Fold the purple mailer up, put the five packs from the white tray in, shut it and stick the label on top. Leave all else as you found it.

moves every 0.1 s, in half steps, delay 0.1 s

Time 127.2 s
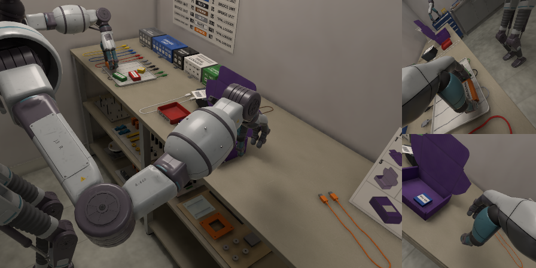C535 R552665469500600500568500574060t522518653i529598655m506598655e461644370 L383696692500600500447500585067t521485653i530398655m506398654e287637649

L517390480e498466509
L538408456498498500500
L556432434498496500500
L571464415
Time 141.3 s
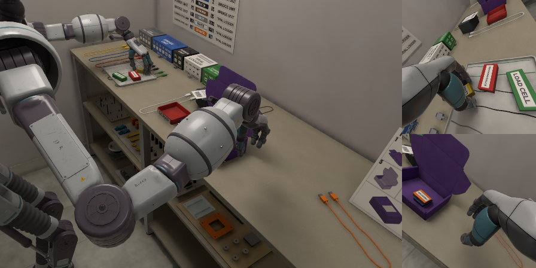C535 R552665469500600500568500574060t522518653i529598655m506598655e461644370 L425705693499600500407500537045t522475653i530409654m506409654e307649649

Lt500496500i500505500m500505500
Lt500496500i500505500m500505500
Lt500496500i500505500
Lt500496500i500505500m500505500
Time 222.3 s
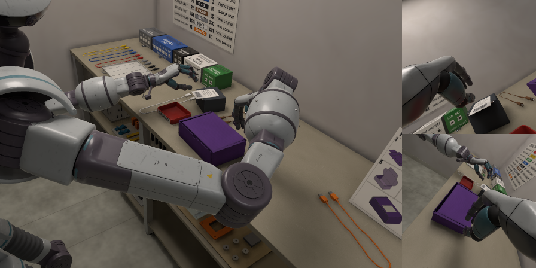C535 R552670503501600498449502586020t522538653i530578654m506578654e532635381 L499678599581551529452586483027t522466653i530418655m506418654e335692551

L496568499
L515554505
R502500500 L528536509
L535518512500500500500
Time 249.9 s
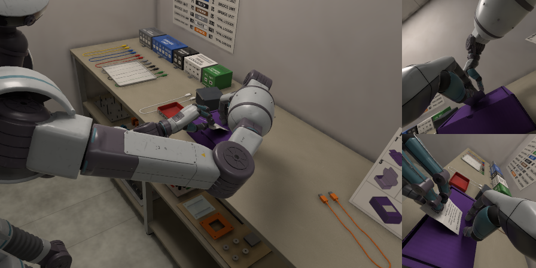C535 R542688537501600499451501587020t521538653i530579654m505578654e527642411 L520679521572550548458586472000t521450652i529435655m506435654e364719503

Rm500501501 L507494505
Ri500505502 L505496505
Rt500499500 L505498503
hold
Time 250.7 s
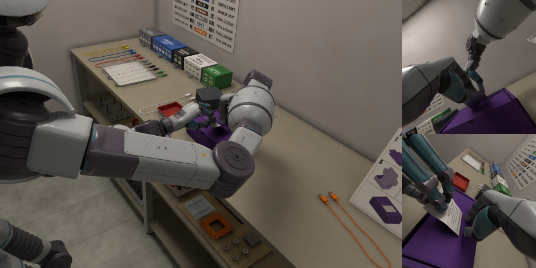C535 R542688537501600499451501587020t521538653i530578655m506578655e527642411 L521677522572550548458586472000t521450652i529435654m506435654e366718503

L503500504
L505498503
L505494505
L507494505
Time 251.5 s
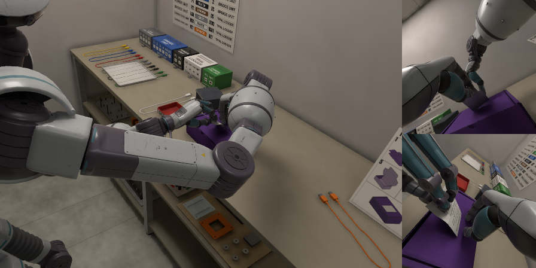C535 R542688537501600499451501587020t521538653i530578655m506578655e527642411 L522674522572550548458586472000t521450653i530435654m506435655e368718504

L507490505
L507492505
L507492505e507496513
L507490503e507494515
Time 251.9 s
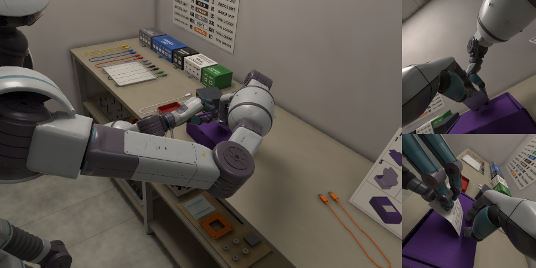C535 R542688537501600499451501587020t521538653i530578655m505579654e527642411 L523672523572550548458586472000t521450653i530435654m506435655e370717505

L505490503e507492523
Rm501500501 L505490503e507492525
L505492505e507494523
L505490503
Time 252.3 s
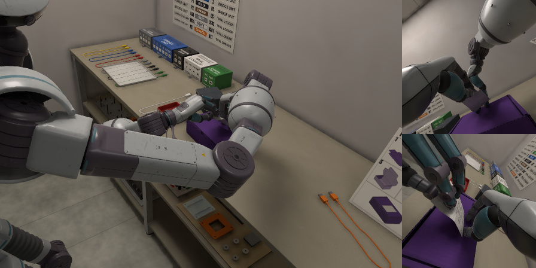C535 R542688537500600499451501587020t521538653i530578655m505579654e527642411 L523670523572550548458586472000t521450653i530435654m506435655e371716509

Ri500506501 L505490503
L505490503
Rt500501501 L505490505
L505490503
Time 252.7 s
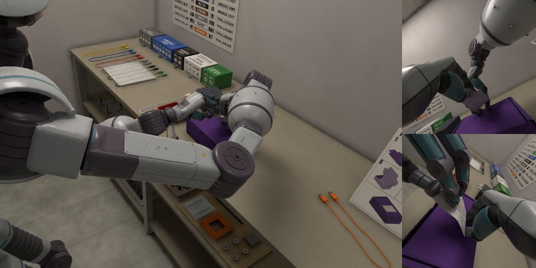C535 R542688537501600499451501587020t522537653i530578655m506578655e527642411 L524667523572550548458586472000t521450653i530435654m506435655e373715511

L505492503
Ri500504501 L505494503
hold
Rt499499500
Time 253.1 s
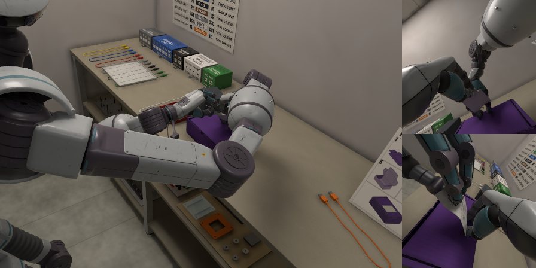C535 R542688537501600499451502587020t522538654i530580655m506579655e527642411 L524665524572551548458586472000t521450653i530435654m506435655e374715512

Rt499499499i500503501m499500500
hold
hold
R508508500i500503501
R516496501m500501500 Lt503495498
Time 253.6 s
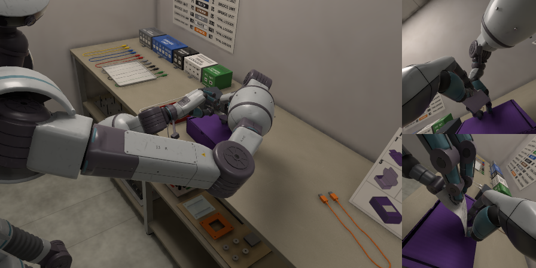C535 R542688538501600499451501587020t521538653i530579655m505578654e527642411 L524665524572551548458586472000t521450653i530435654m506435655e374715512

R529478490
R539464472
R547456446i500497499
R549462427e516476446
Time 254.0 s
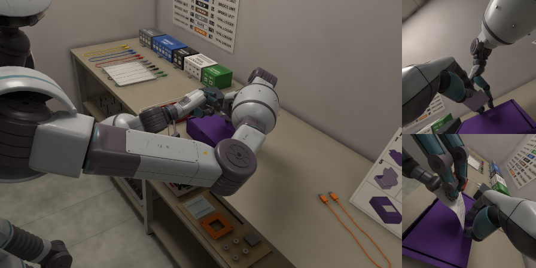C535 R547684536501600498451502587022t521538653i530582656m505579654e529640410 L525665525572551548458586471000t521450652i530435654m506435654e375715512

R548466421e516478438
R546468424e513480440 L504502501
R534478434i500499500 L516506509500504500500
R522482447 L532506518500506500500
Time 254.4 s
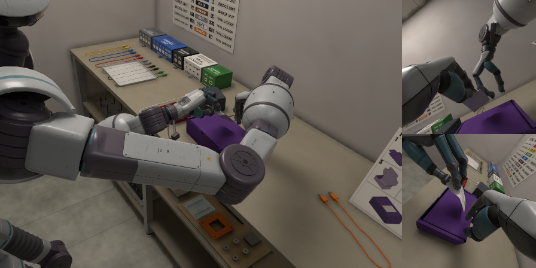C535 R557677520502600499451502587021t521538653i530579655m505579654e531636398 L525665524572551548458586472000t521450652i530435654m506435654e375715512

R510494468 L539510523500506500500
R504500487 L539512521500506500500e519486525
L525506513t504493498e510490520
Le502494512
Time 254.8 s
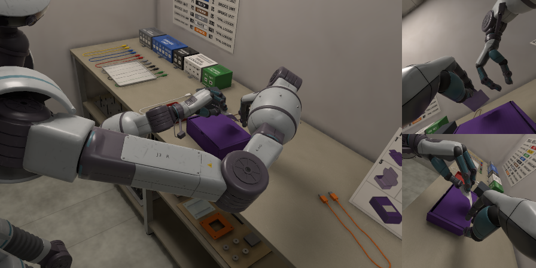C535 R559674513501600499451502587020t521538653i530578655m505579654e532635392 L532666528573550545457586473000t521450652i530435654m506435654e378712516

L500502500500502500500
hold
hold
hold
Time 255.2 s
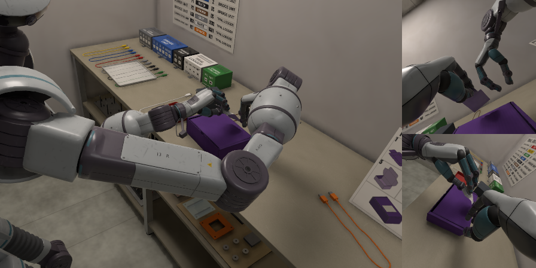C535 R559674513501600498451502587020t521538653i530578655m505579654e532635392 L533666529574550545457587474000t522450652i530435654m506435654e378711517

L500502500
R500502502 L498502498t503494498m500501499
hold
hold
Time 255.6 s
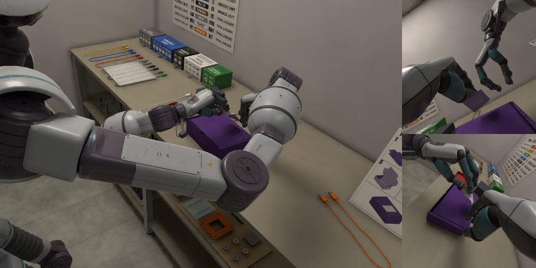C535 R560674513501600498451502587020t521538653i530578655m505579654e532635393 L533667528574550544457586474000t522450652i530435654m506435654e378711517

hold
L498512498
R500502500 L493522497
R493504507 L493534495
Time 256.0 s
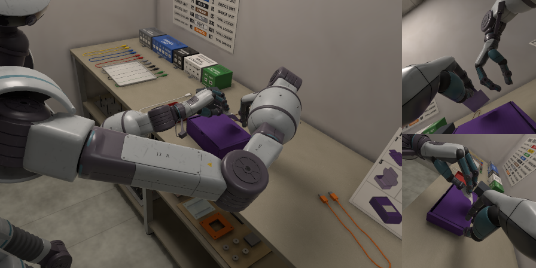C535 R560674513501600498451502587020t521538653i530578655m505579654e532635393 L533667528574550544457586474000t522450652i530435654m506435654e378712517

R485506519 L493536495
R472510536502500502500 L489536494
R464512548 L484534493
R457514553502500502500 L482532489
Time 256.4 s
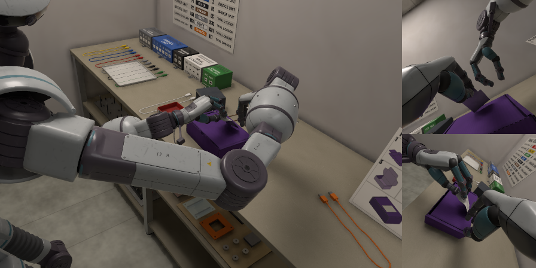C535 R557675517501600499451502587020t521538653i530578655m505579654e532636395 L531674527574550545457586474000t522450652i530435654m506435654e374714513

R457512553e494506534 L482532489
R457516553502500502500e494506534 L482534491
R461516550 L486536491
R465528541502500502500 L489532494e480506492
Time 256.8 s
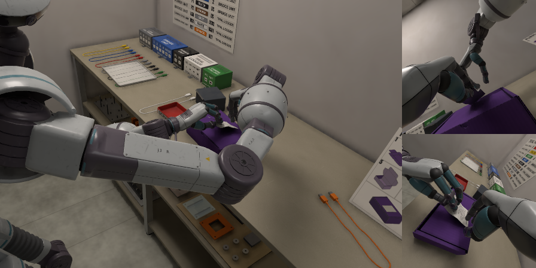C535 R549678528500600500451500587020t521538653i530578655m505579654e530638402 L527680525574550544457586474000t522450652i530435654m506435654e368716509

R471534530 L493524495
R481540516 L496514499
R485536509502500500500
R494528503
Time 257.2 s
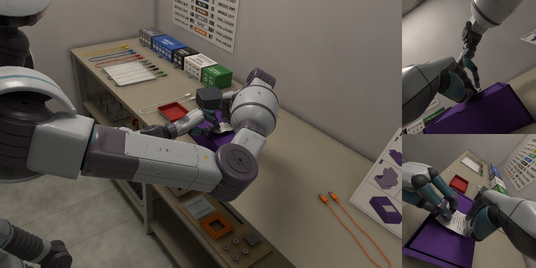C535 R542684534499600500451499587020t521538653i530578655m505579654e529642407 L526686524574550544457586474000t522450652i530435654m506435654e365717507

R498522500
R500516500
R500518500t500500501
Lt503492498i500505498m500502499
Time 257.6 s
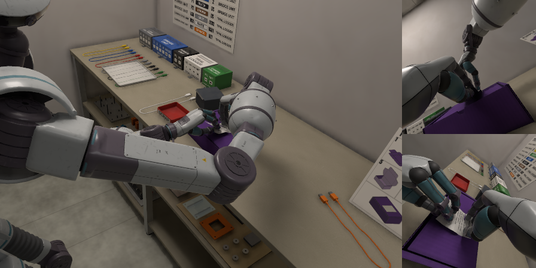C535 R542688535500600501452499588020t521538653i530578655m505579654e528643407 L526686524574550544457587474000t522450652i530435654m506434654e365717507

Lt503491497i500506497m500503499
Li500507497
Rt500499500
hold
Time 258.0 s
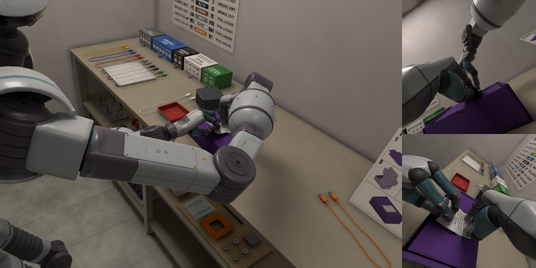C535 R542688535500600501452499588020t522538653i530578655m505579654e528643407 L526686524574550544457586474000t523450652i530435654m506434654e365717507

Lt501496499i499503499m500502499
Rt500499501 L500496502t499500500i499500500m500499500
R500516500500500500500 Lt500501500i500499500
R500516500498498498500t500498501 L500496502m500499500
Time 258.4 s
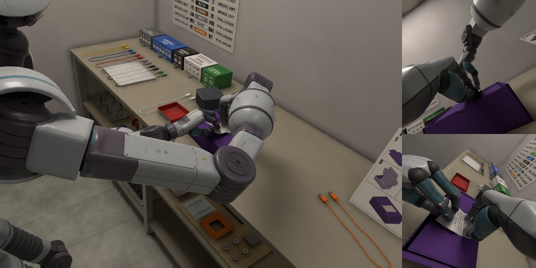C535 R542688535500600500452500588020t522538653i530578655m505579654e528643407 L526686524574550544457586474000t522451653i530435654m506434654e365717507

L500496502t500501500i501499500m500499500
R500518500498498500500 L500494500i500498500m500498500
L493496497t500505500i500494500m500494500
L484498491t500510500i500490500m500490500
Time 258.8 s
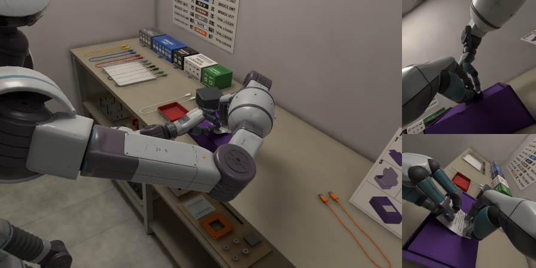C535 R541688535501600498451502587020t522538653i530578655m505579654e528642408 L525685524574550545457587474000t522453653i531433654m506433654e365717508

R502516498t499498500m501500500 L475498485t500514499i500488500m500488500
L469496477t500515499m500492500
Ri500501500 L464500474t500513499
Rt497499500 L461504475t500501500e461504489
